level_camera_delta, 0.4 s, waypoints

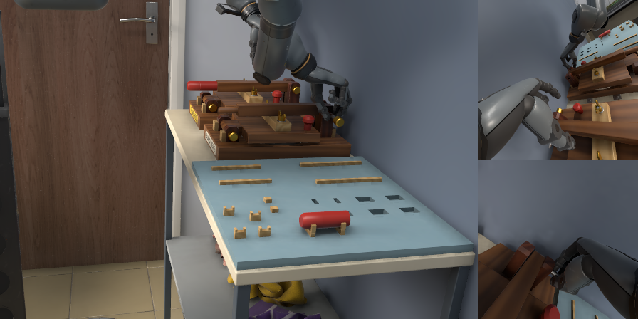R 247 342 1301, 23 97 6, 95 -24 22, 8, tips 16 34 124, 24 58 125, 6 58 125, -14 43 56. L 98 268 1584, 15 98 -14, -72 21 66, 56, tips 17 3 124, 28 -95 125, 6 -44 75, -13 -41 66. Base. Camera 1246, 2 34 94, 100 -6 0

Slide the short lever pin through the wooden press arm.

R500501499500500500511t500495499i501507499m500505499r500498505 L500500500500500500501t501499500i500499500m500500500r500500500 B500500500
